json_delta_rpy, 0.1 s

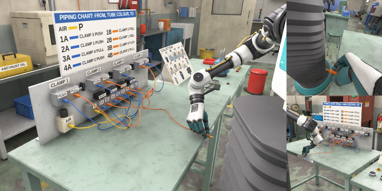R 172 -307 12, -43 23 -88, 48 88 0, 4, tips 15 33 124, 16 60 125, 6 43 74, -10 40 66, -22 39 60. Base. Camera 353 537 528, 10 -92 -38, -99 -11 1

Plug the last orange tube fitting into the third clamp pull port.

{"arm": {"grip": 0.00}}
